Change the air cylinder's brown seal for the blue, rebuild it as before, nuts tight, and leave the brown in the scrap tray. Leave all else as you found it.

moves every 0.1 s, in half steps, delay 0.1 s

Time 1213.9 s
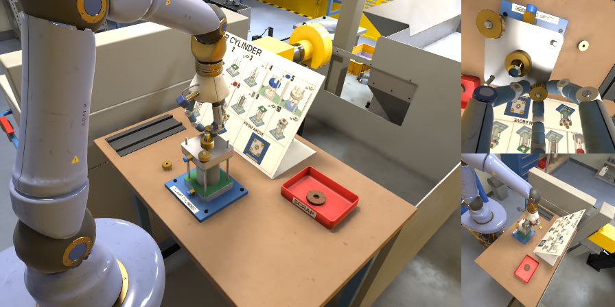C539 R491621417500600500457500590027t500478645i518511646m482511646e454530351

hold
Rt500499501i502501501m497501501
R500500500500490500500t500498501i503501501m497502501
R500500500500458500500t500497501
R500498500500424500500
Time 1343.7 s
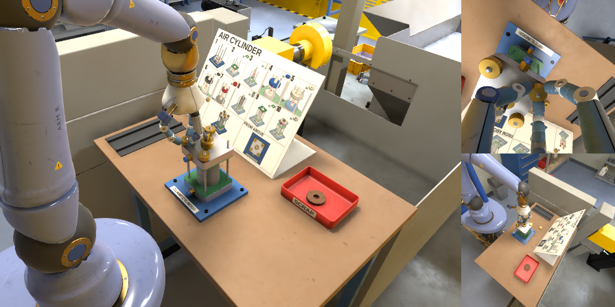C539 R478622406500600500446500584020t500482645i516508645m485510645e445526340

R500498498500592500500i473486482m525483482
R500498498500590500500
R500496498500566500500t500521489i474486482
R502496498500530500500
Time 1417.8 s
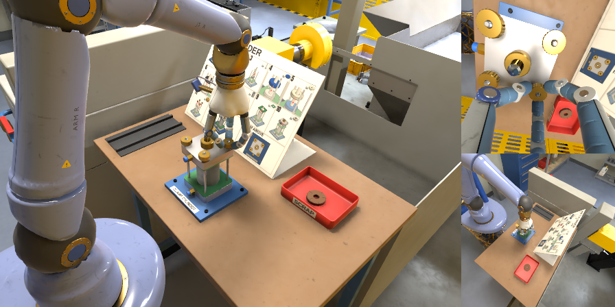C539 R502621404500600500590500543022t500481646i517509646m483509646e454529347

Rt500501500i499500500m501500500
Rt500499500i501500500m499500500
Rt500498500i501500500m499501500
Rt500498500i501501500m499501500
Rt500498500i502501500m498501500
Rt500497500i503502500m497502500
hold
Rt500497500i502502500m497502500
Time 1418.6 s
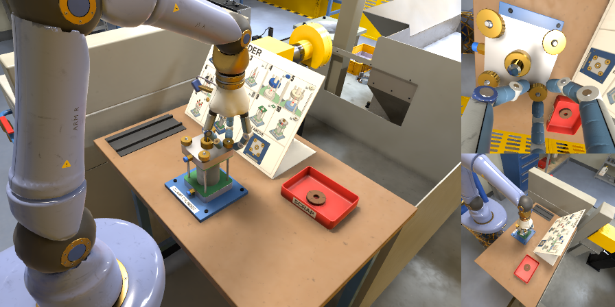C539 R502621404500600500590500543031t500477646i521511646m480511646e454529347

hold
R500498500500480500500i501501500
R500498500500444500500t500499500i501501500
R500500498500416500500
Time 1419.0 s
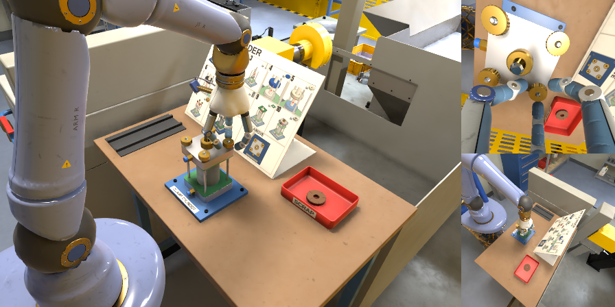C539 R502621404500600500580500560035t500475646i522512646m478513646e454529347

R500500498500406500500
R500498500500408500500
R500498500500410500500
R500500500500432500500
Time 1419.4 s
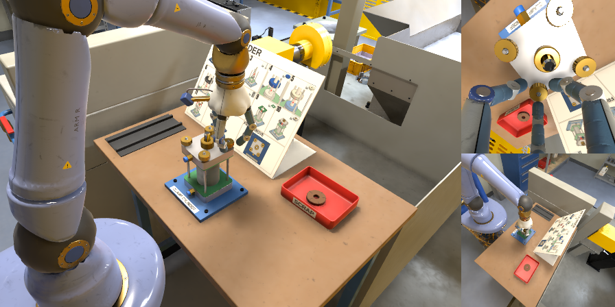C539 R503621404500600500522500598035t500474646i522513646m478513646e454528346

R500500500500468500500
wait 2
Rt500502500i498499500m502499500
Rt500504500i496498500m504498500
hold
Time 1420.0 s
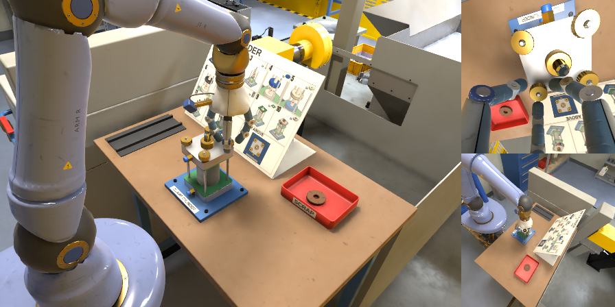C539 R503621404500600500508500600033t500475646i522512646m478512646e455528346

Rt500504500i496498500m504498500
Rt500503499i496498498m504498498
Rt500515493i481489489m519489489
Rt500525486i469482478m531482478
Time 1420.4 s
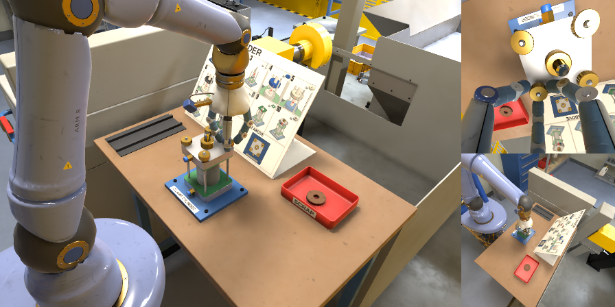C539 R503621404500600500508500600024t500480646i517510646m483510646e455529346

Rt500525485i468482476m531482476
R500498498500506500500t500525485i468481475m531482476
R500498498500538500500i469481476m530483477
R500498498500572500500t500524486i470481477m530483478
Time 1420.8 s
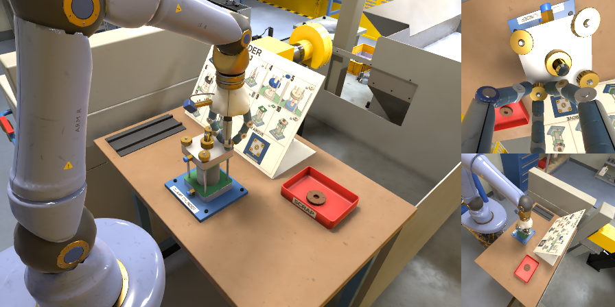C539 R503621404500600500514500599019t500483645i515510645m485508644e455529346

R500498498500590500500t500526484i467479473m532482474
R498498498500596500500
R498498500500592500500
R498498500500584500500
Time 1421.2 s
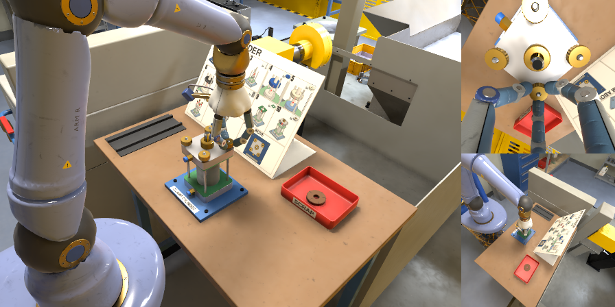C539 R503621404500600500573500569019t500483645i516509645m486509644e454529347

R500498500500552500500
hold
hold
hold
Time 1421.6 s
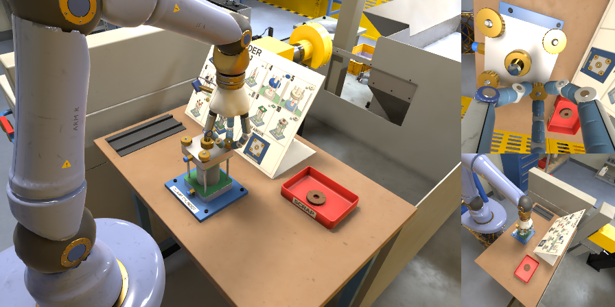C539 R503621404500600500590500543019t500482645i516509645m486508644e454529347

Rt500514493i481489489m518490490
Rt500499500i499500500m501500500
Ri501500500m499500500
Rt500499500i501500500m499501500
Rt500499499i501501499m499501499
Rt500498499i501501499m499501499
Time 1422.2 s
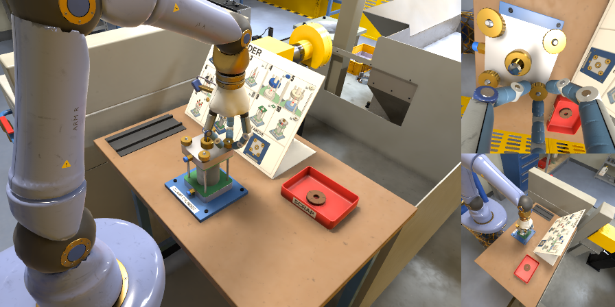C539 R503621404500600500590500543026t500479645i518511645m483510645e454529347

hold
Rt500499500
R500498500500480500500t500499501i502501501m498501501
R500500500500444500500t500498502m496502502
R500500500500416500500t500497502i503501502
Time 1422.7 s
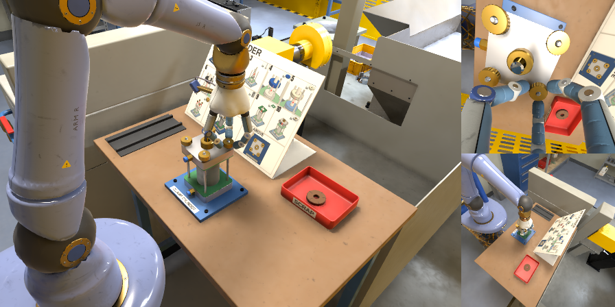C539 R503621404500600500580500560029t500477645i520512645m481511645e454529347

R500500500500406500500i502501501m497502501
R498500500500408500500i502501501
R500500500500410500500t500499500
R500500500500432500500
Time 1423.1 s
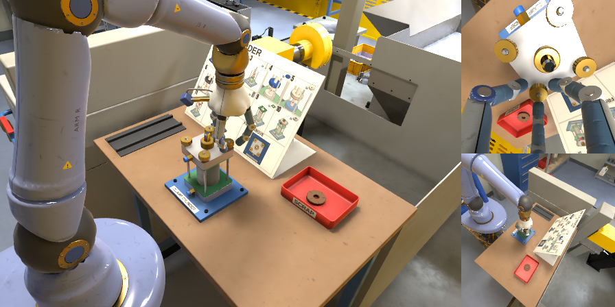C539 R502621404500600500522500598035t500475647i522513647m478513646e454528346

R500500500500468500500
R500500500500492500500
hold
hold
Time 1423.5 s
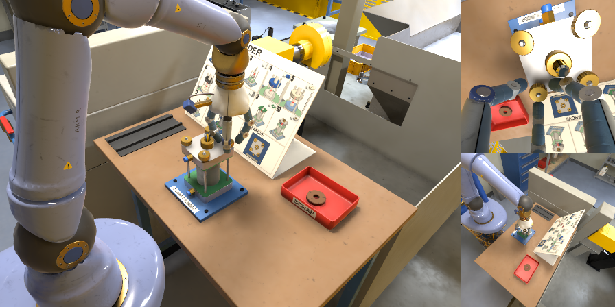C539 R502621404500600500508500600035t500474646i522513647m478513646e455529346

Rt500505500i496497500m504498500
hold
Rt500505500i495497500m504498500
Rt500501500i498499500m501499500
Rt500509496i488493494m511493495
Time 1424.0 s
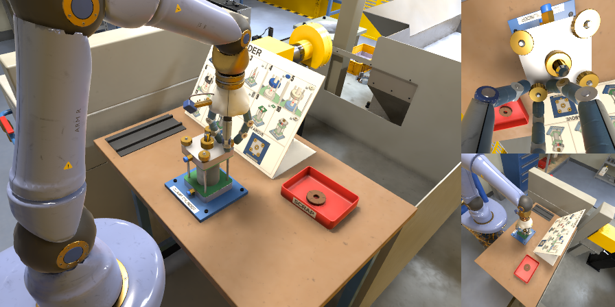C539 R502621404500600500508500600023t500481646i517509646m483510646e455529346

Rt500518491i477487486m522487487
Rt500522488i472484481m527484481
Ri474486482m525485482
R500498498500520500500t500519490i476487484m524485484
R500498500500558500500m523485485
R500498500500584500500i477487485
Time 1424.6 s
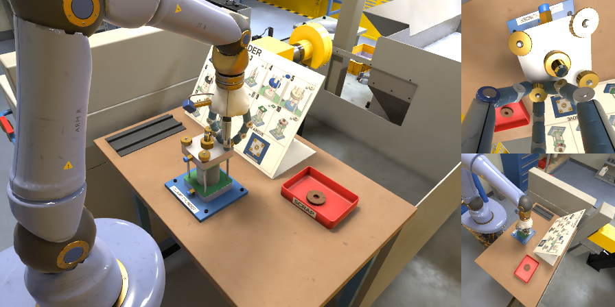C539 R502622404500600500520500598020t500482645i515508645m485510645e455529346

R500498500500594500500t500518491i477488485m522485485
R500498498500594500500
R500498498500590500500m522485486
R500498498500568500500
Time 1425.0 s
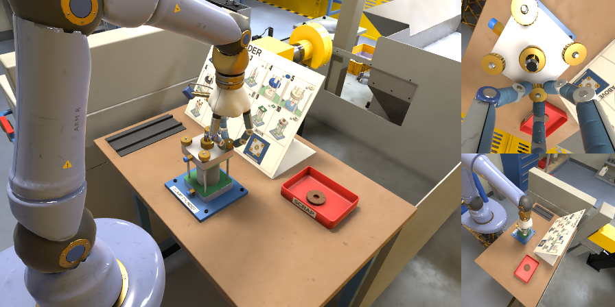C539 R502622404500600500578500562020t500482645i515508645m485510645e454529347

R500498498500532500500t500517491i478489486m521485486
hold
Rt500517492i478489487m520485487
hold
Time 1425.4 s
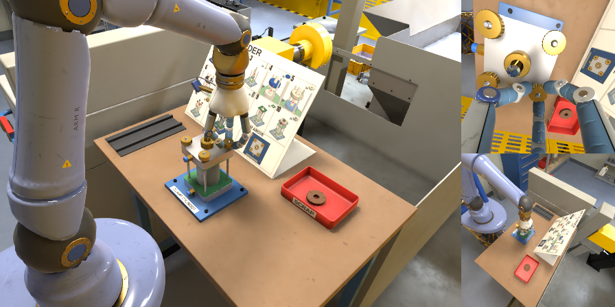C539 R502622404500600500590500543020t500482645i515508645m484510645e454529347

Rt500509496i489494494m511492494
Rt500500499i500499500m501500500
Rt500499500i501500500m499501500
Rt500499500i501501500m499501500
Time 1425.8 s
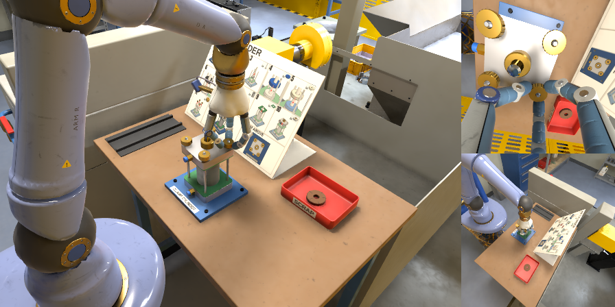C539 R502621404500600500590500543024t500480646i518509646m483511646e454529347

Rt500498500m498501500
Rt500498499i501501499
Rt500497499i502501499m497501499
Rt500498500i502501499m498501499
Rm499500500
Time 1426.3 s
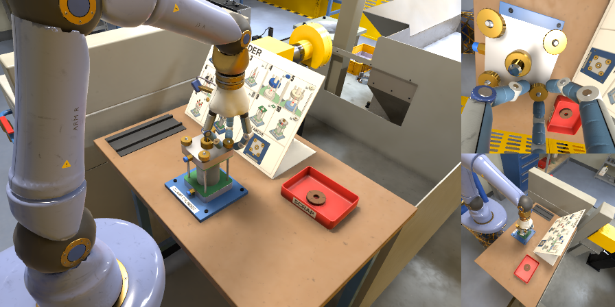C539 R502621404500600500590500543030t500477645i520511645m480513645e454529347

Rt500499501i502502501m498500501
R500500500500480500500t500498501i502502501m498500501
R500500500500444500500t500498501
R502500500500416500500
R502498500500406500500t500499500m499500500
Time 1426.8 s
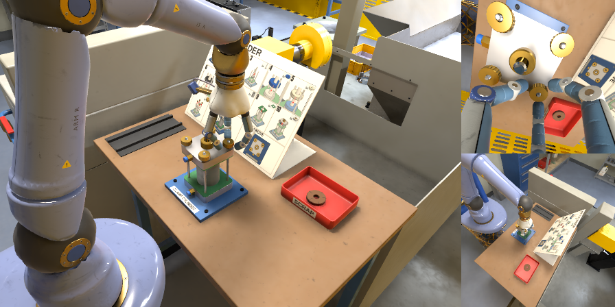C539 R502621404500600500574500567033t500475646i522512646m479512646e454529346

R500498500500408500500t500499500
R500498502500410500500
R500500502500432500500
R500500500500468500500
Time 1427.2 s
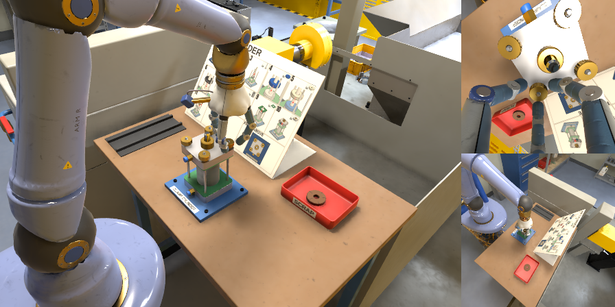C539 R503621404500600500516500599035t500474646i522512646m478512646e455529346

hold
hold
R500500500500500500500
hold
hold
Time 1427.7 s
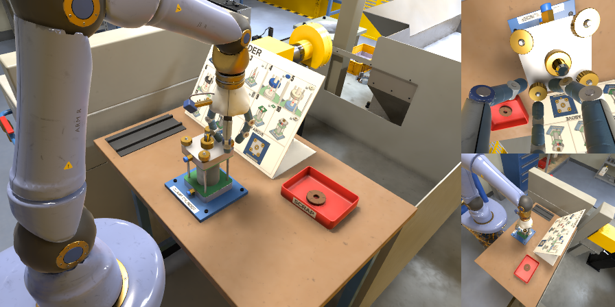C539 R503621404500600500508500600035t500474646i522512646m478512646e455529346

Rt500504500i497498500m503498500
hold
Rt500505500i497498500m503498500
Rt500504500i497498500m503498500
Rt500504498i495497498m505497498
Rt500516492i480489489m520489489
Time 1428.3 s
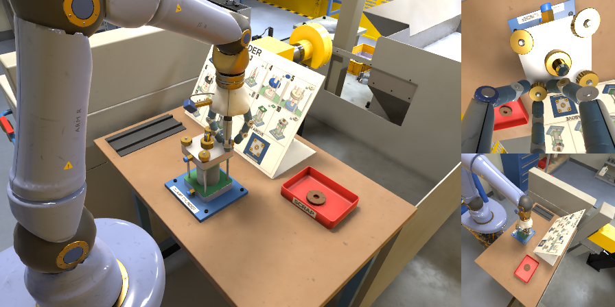C539 R503621404500600500508500600025t500480646i518510646m482510646e455529346

Rt500522488i473485482m526485483
Rt500519490i475486484m524487485
R500498500500520500500i476487485m523488486
R500498500500558500500t500517491i477488485m522488486
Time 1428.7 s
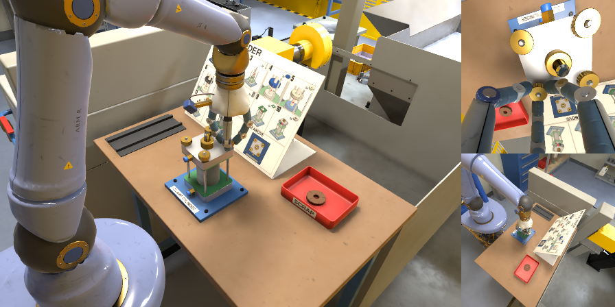C539 R503621404500600500510500600020t500482645i516508645m485508645e455529346

R500498500500584500500i477489486m521489487
R500498500500594500500i476488485m522488486
R500498500500594500500t500520490i474487483m524486484
R502498500500590500500t500522488i471485480m527485481
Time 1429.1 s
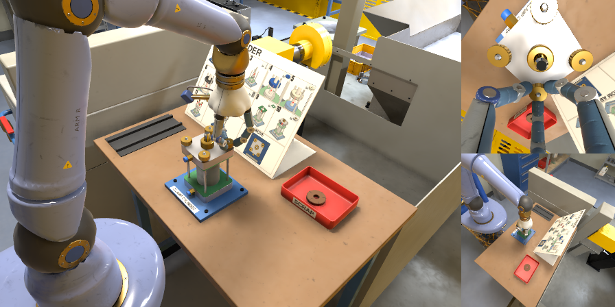C539 R503621404500600500567500575020t500482645i516508645m484508645e454529347

R502498500500568500500t500523487i470485479m528485480
R502498500500532500500t500522488i471485480m527485481
Rt500521488i472486481m527486482
R502498500500500498500
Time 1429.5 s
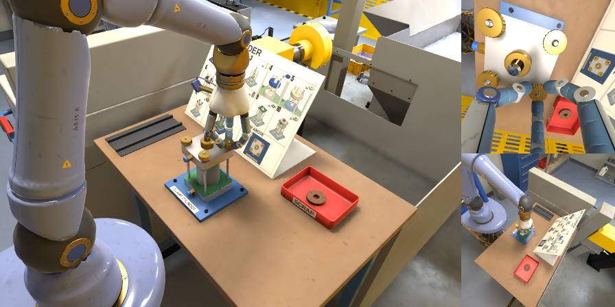C539 R503621404499600500590501543020t500482645i516508645m484508645e454529347

Rt500520489i473487482m526487483
hold
Rt500511495i486493493m514493493
Rt500501500i499500500m501500500
Rt500499500i501500500m499500500
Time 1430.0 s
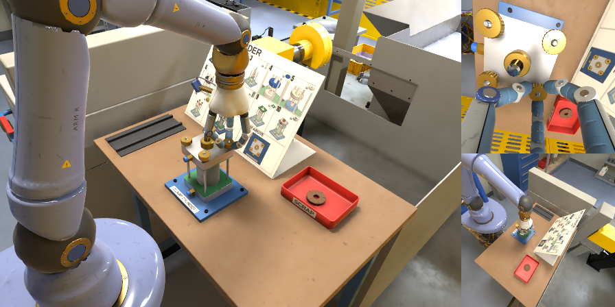C539 R503621404500600500590500543021t500481646i517509646m484508645e454529347

Rt500499500i501501500m499501500
R500500500t500499499i501501499m499501499
Rt500498499i502501499m498501499
Rt500498499
hold
R500500500500480500500t500498501i502502501m498502501
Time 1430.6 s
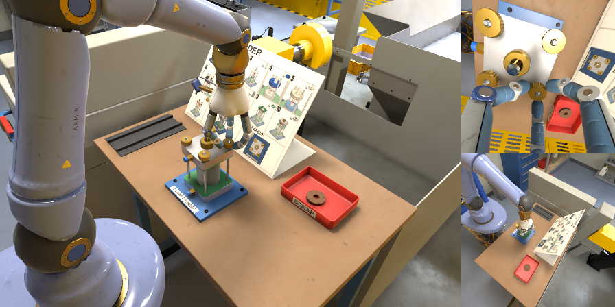C539 R503621404500600500590500543028t500477645i520510645m481510645e454529347

R500500500500442500500t500498501m498502501
R500500500500416502500t500498501i502502501m497503501
R500500500500408502500t500498501m498502501
R500500500500406500500i501501501
